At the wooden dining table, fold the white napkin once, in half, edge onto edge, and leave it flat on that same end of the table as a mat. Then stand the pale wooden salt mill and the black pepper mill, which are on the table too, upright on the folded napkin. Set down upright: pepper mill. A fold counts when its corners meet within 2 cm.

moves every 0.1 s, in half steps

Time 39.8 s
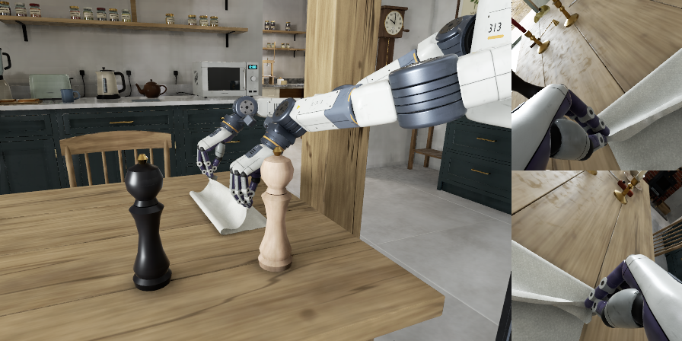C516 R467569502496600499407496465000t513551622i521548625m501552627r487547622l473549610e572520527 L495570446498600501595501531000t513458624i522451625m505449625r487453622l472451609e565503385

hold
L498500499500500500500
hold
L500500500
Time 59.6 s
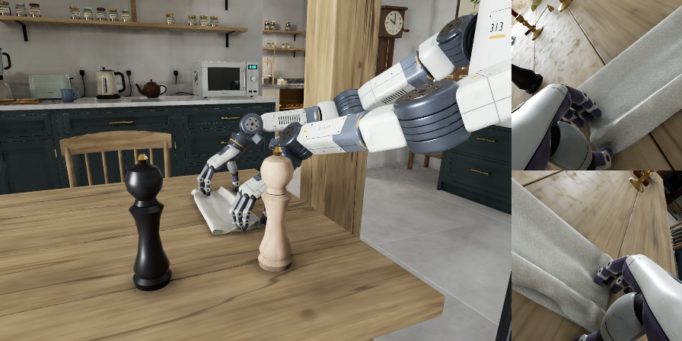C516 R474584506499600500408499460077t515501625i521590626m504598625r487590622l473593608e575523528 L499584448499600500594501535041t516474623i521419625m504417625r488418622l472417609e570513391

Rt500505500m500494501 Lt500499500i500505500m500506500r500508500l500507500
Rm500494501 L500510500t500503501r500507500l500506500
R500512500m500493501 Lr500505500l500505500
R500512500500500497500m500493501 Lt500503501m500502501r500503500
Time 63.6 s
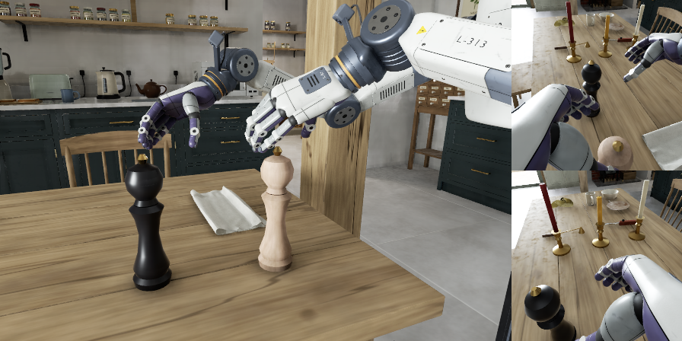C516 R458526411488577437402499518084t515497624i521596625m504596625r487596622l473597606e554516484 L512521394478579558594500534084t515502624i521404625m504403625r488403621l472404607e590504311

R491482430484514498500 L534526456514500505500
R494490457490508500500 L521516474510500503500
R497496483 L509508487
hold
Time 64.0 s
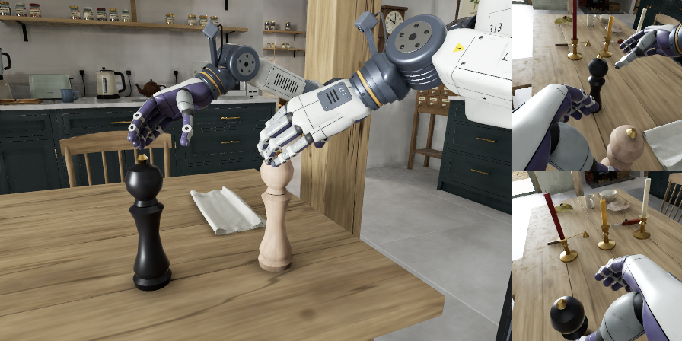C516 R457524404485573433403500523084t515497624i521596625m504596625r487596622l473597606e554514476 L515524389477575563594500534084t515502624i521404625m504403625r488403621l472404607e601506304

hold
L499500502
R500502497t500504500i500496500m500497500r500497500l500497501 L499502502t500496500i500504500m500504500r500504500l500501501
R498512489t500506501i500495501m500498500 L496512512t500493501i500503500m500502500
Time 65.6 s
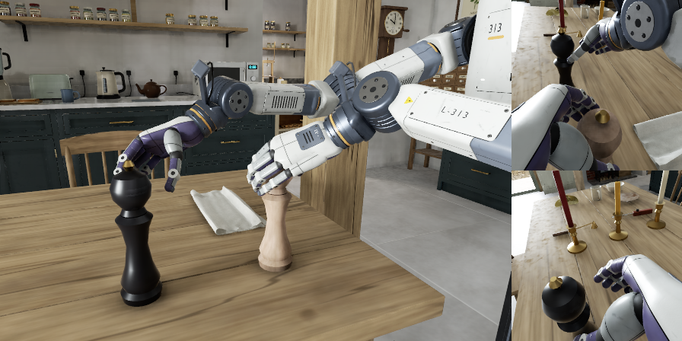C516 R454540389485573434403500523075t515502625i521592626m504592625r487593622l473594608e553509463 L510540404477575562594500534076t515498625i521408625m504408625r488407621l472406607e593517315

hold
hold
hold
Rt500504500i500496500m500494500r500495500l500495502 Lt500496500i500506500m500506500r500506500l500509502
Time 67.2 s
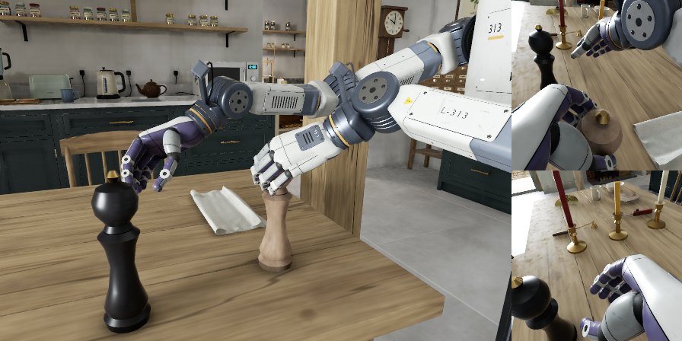C516 R454540389485573434403500523034t515522624i521571625m504572625r487573622l473575609e553509463 L510541404477575563594499534050t515486625i522420625m504422625r488428621l472426609e593517315

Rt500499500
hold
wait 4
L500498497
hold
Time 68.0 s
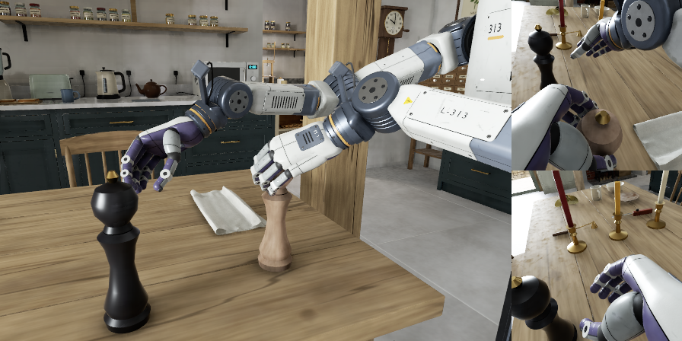C516 R454540389485573434403500523036t515521624i521572625m504572625r487573622l473575609e553509463 L510541404477575563594500534050t515486625i522420625m504422625r488429621l472427609e593517315

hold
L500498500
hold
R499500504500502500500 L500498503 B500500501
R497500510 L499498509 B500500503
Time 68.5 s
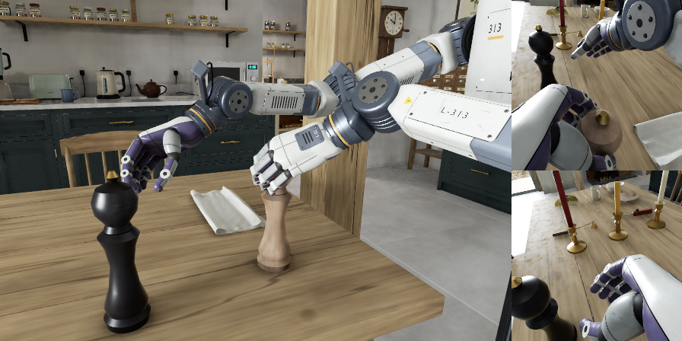C516 R454540389484573434403500523036t515521624i521572625m504572625r487573622l473575609e553509463 L510541403477575563594500534050t515486625i522420625m504422625r488429621l472427609e594517315

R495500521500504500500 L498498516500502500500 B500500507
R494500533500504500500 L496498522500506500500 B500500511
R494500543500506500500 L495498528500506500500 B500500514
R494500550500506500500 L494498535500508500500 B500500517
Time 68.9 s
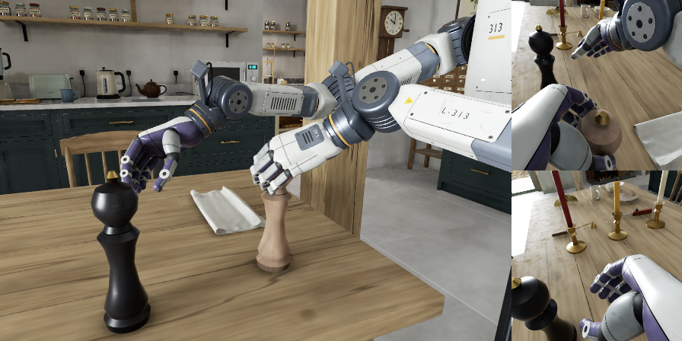C516 R453540389484573434403500523036t515521624i521572625m504572625r487573622l473575609e552511465 L510541403477575563594500535050t514486625i522420625m504422625r488429621l472427609e594517316

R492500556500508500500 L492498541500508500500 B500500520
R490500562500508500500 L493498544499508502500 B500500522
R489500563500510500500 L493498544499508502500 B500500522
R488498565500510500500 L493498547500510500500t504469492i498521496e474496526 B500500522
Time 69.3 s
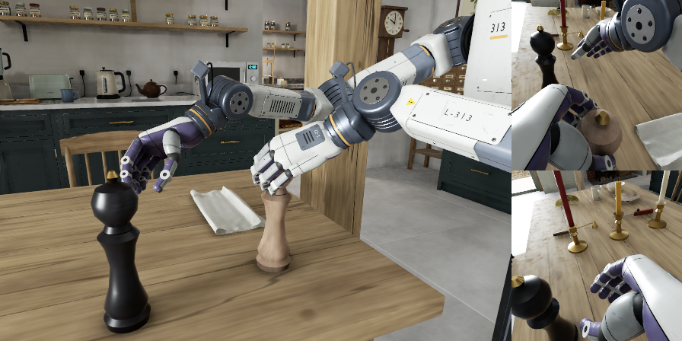C516 R454540388485573434403500523036t515521624i521572625m504572625r487573622l473575609e550514467 L510541403477575562594500535050t515486625i522421625m504422625r488429621l472427609e597518318

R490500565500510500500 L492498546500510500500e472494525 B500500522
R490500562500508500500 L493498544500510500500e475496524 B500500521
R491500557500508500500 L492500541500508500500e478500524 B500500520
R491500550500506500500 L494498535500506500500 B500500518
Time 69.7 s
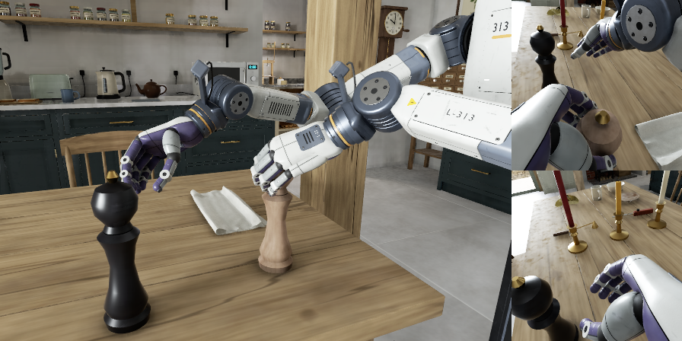C516 R454540388485573434403500523036t515521624i521572625m504572625r487573622l473575609e548517469 L510541403477575562594500535050t515486624i521420625m504422625r488429621l472427609e599518319

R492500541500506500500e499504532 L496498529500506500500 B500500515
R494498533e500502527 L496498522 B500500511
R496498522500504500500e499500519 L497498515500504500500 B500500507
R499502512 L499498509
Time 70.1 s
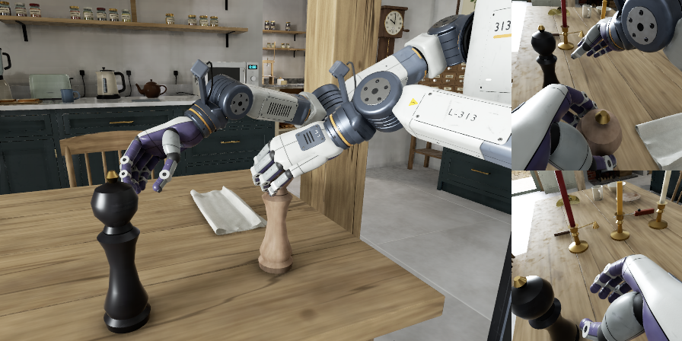C516 R454540387485573433403500523036t515521624i521572625m504572625r487573622l473575609e546518470 L510541403477575562594500535050t515486624i521420625m504422625r488429621l472427609e600518320

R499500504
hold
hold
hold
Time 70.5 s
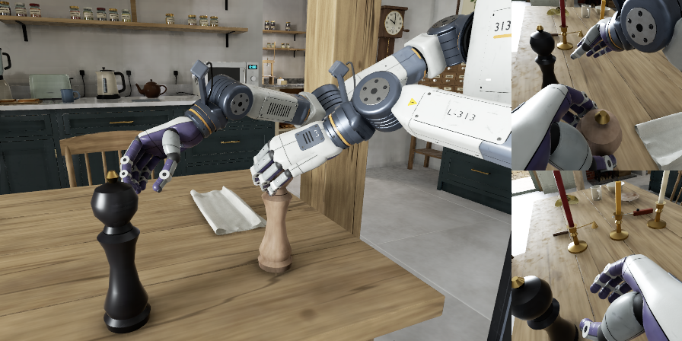C516 R454540388484573434403500523036t515521624i521572625m504572625r487573622l473575609e546518470 L510541403477575562594500535050t515486624i521420625m504422625r488429621l472427609e600517320

R501490491t500491500i500509500m500509500r500509500l500508500 L500500500
R504482481499502502500t500479500i500520500m500517501r500518500l500517499
R504474474498502503500i500518500m500517500r500515500l500516498
R505472472498502503500i500511500m500512500r500511499
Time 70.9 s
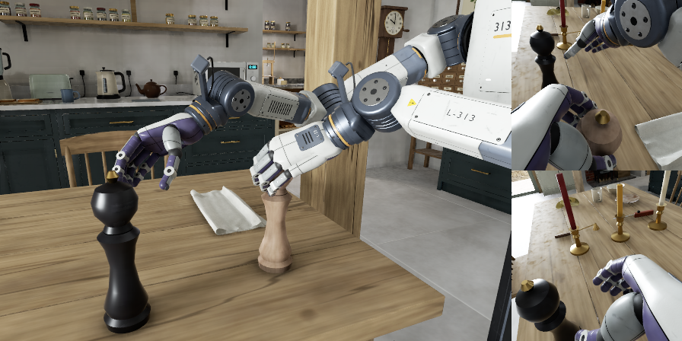C516 R454538385483573433403500524069t515504624i521590626m504587626r487588622l472592608e546517468 L510541403477575562594500535050t515486624i521420625m504422625r488429621l472427609e600518320

R503472472498502503500l500503499
R503474472
R503476472499502502500
R503476468498502503500r500501500
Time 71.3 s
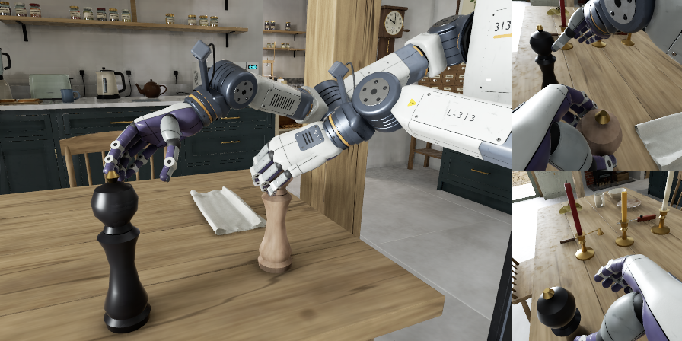C516 R454533380482572433403498525078t515500624i521594626m504593625r487593621l472594608e545515464 L510541403477575562594500535050t515486624i521420625m504422625r488429621l472427609e600518320

R502486467498504503500
R498496464
R497510466
R493518468
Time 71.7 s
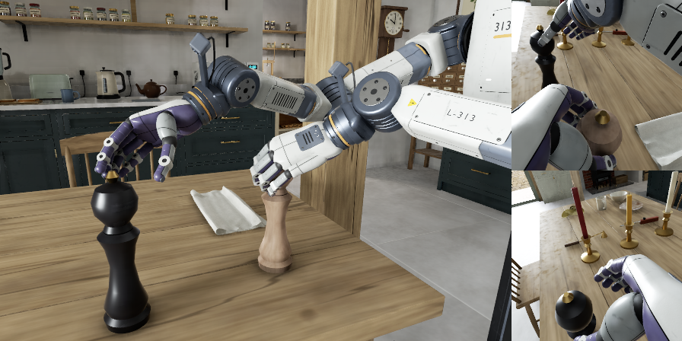C516 R454531373479571432404497526078t515500624i521594626m504593625r487594621l472594607e546513458 L510541403477575562594500535050t515486624i521420625m504422625r488429621l472427609e600518320

R493524473
R493524473
R493528475
R493526475
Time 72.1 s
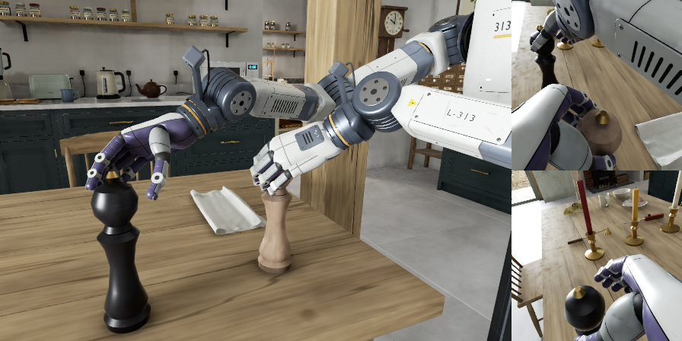C516 R453536367479571432404497526078t515500624i521594626m504593625r487594621l472594607e547511451 L510541403477575562594500535050t515486624i521420625m504422625r488429621l472427609e600518320

R493526475
R495522476e503476468
R496516485
hold
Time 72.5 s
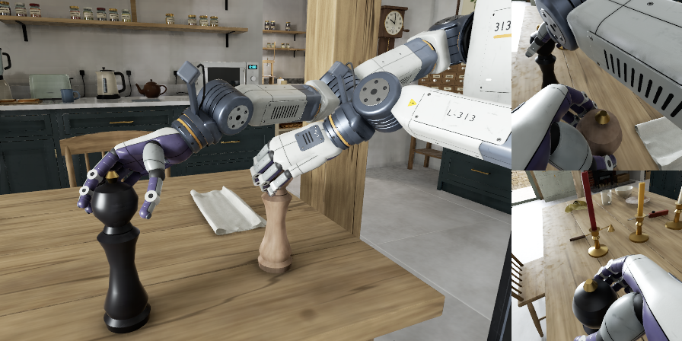C516 R451540363479571432404497526078t515500624i521594626m504593625r487594621l472594607e547507444 L510541403477575562594500535050t515486624i521420625m504422625r488429621l472427609e600518320

hold
hold
hold
Rt500513500i500489500m500488500r500488500l500489502
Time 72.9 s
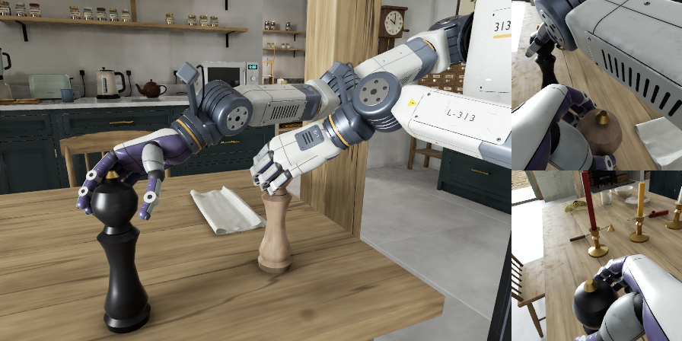C516 R451541363479571432404497527078t515500624i521594626m504593625r487594621l472594607e548507444 L510541403477575562594500535050t515486624i521420625m504422625r488429621l472427609e600518320

hold
Rt500512500i500490500m500488500r500488500l500487501
Rt500511500i500489500m500489500r500488500l500490500 Lt502469493
Rt500503500i500498499m500499499r500495500l500497500
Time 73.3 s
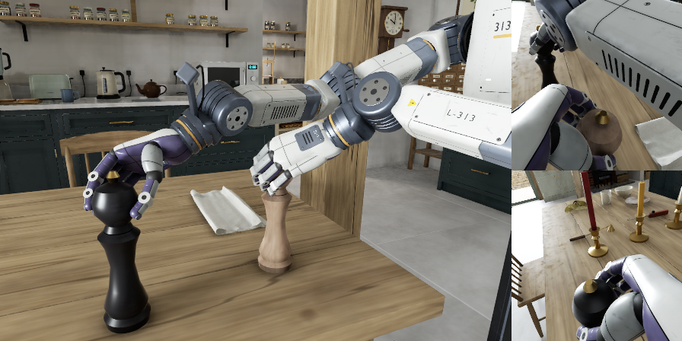C516 R451541363479571432404497527052t515512625i521580626m504579626r487576622l472577609e548507444 L510541403477575562594500535050t515486624i521420625m504422625r488429621l472427609e600518320

Rt501515498i500494499m500498498
Rt502528494i499489498m500495498
Rt502530493i499485498m500492498
Rt502531492i499481497m501488498r500498500l500498500
Rt502530493i500480497r500497500l500497500
hold
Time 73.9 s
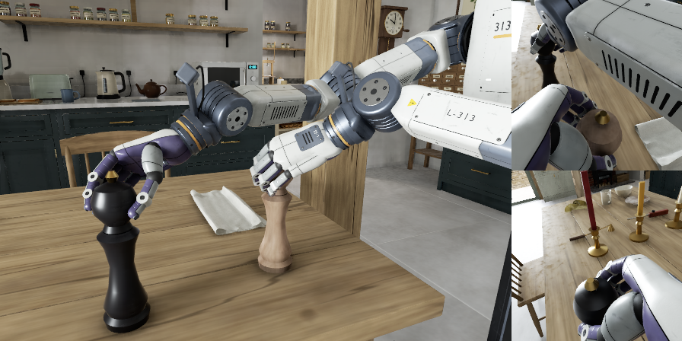C516 R451541363479571432404497527050t515516624i521582625m504580625r487575622l472577609e548507444 L510541403477575562594499535050t515486624i521420625m504422625r488429621l472427609e600518320

hold
hold
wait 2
R500494500
hold
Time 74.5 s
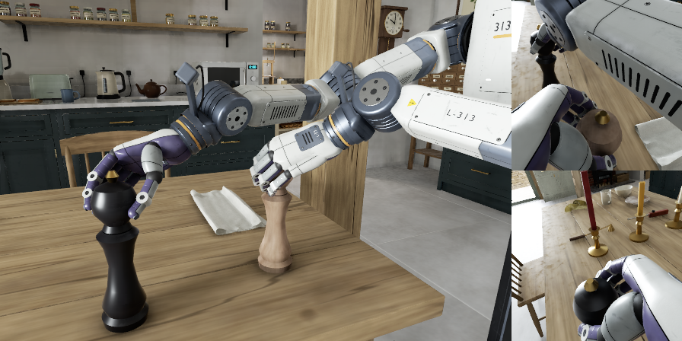C516 R451541363479571432404497527050t515516624i522581625m504580625r487574622l472576609e548507444 L510541403477575562594499535050t515486624i521420625m504422625r488429621l472427609e600518320

hold
hold
R502478501 L502480501
R501460506e486488522 L500460503
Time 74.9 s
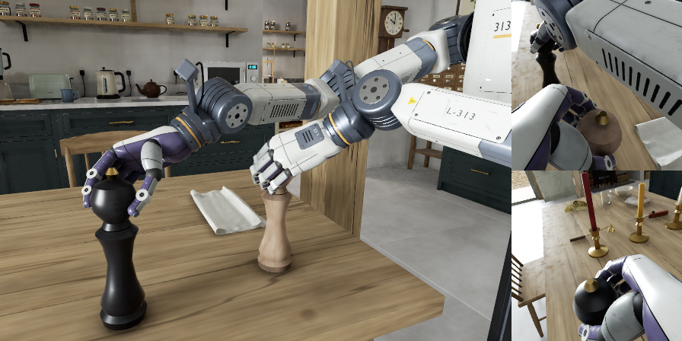C516 R451540363479571432404497527050t514516624i522581625m504580625r487574622l472576609e547506444 L510540403478575562594499535050t515486624i521420625m504422625r488429621l472427609e600517320

R504442525e478494551 L496440512
R510438551 L492436521
R515454582 L484452536500502500500
R516474605 L477474545
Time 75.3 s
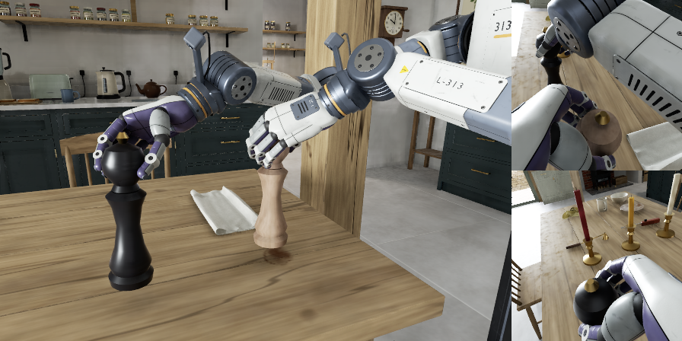C516 R453529374479571432404497527050t514516624i522581625m504580625r487574622l472576609e543508458 L508529408478575563594499534050t514486624i521420625m504422625r488429621l472427609e595513322

R517492616 L475492551500502500500
R518494619 L475494551500502500500e467492543
R519494617 L477494550e470492542
R519494617 L477494550499502502500e471490543
